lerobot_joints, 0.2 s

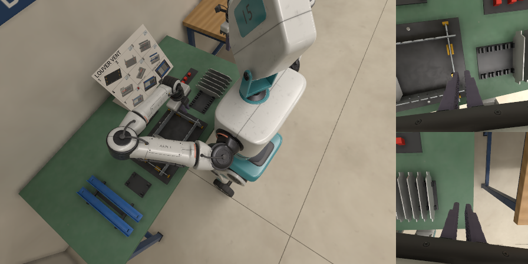R joints 127 72 -117 110 -77 95 41, 399 -370 153, 0 -1 -100, -8 -100 1, 14. L joints 118 36 -112 122 -71 66 84, 360 85 109, 1 -16 -99, 9 -98 16, 13. Torso joints 361. Base. Camera -31 382 929, 29 -26 -92, -78 -62 -7
{"right_j1.pos": 127.1, "right_j2.pos": 71.5, "right_j3.pos": -116.6, "right_j4.pos": 109.8, "right_j5.pos": -76.7, "right_j6.pos": 95.0, "right_j7.pos": 40.5, "right_grip.pos": 11, "left_j1.pos": 118.0, "left_j2.pos": 36.0, "left_j3.pos": -111.7, "left_j4.pos": 121.8, "left_j5.pos": -71.4, "left_j6.pos": 65.9, "left_j7.pos": 84.2, "left_grip.pos": 10, "t1.pos": 360.6, "forward.pos": 0.0, "left.pos": 0.0, "turn_left.pos": 0.0}

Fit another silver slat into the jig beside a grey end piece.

{"right_j1.pos": 127.1, "right_j2.pos": 71.6, "right_j3.pos": -116.6, "right_j4.pos": 109.8, "right_j5.pos": -76.6, "right_j6.pos": 94.9, "right_j7.pos": 40.4, "right_grip.pos": 11, "left_j1.pos": 117.4, "left_j2.pos": 23.5, "left_j3.pos": -110.3, "left_j4.pos": 115.2, "left_j5.pos": -70.3, "left_j6.pos": 65.2, "left_j7.pos": 89.6, "left_grip.pos": 10, "t1.pos": 360.9, "forward.pos": -0.1, "left.pos": 0.0, "turn_left.pos": 0.0}
